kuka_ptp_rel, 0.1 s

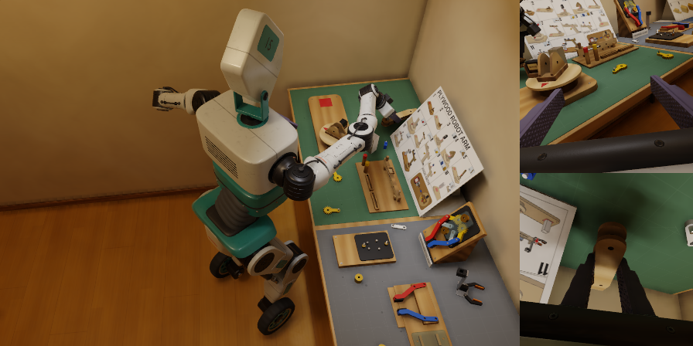R joints 83 -1 -99 37 -124 59 -111, 760 -91 58, 62 -17 -77, 28 96 1, 31. L joints -29 64 -9 125 -38 34 -103, 323 121 80, 33 -93 -18, -94 -33 0, 128. Torso joints 310. Base. Camera -521 -830 1407, 37 51 -77, 77 -64 -5

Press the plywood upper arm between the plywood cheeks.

R: PTP_REL {A1 0.73, A2 0.63, A3 0.65, A4 3.05, A5 -0.62, A6 1.72, A7 6.53}
R: GRIP(0.0)
L: PTP_REL {A1 0.17, A2 0.01, A3 -0.14, A4 -0.05, A5 -0.04, A6 -0.02, A7 0.09}
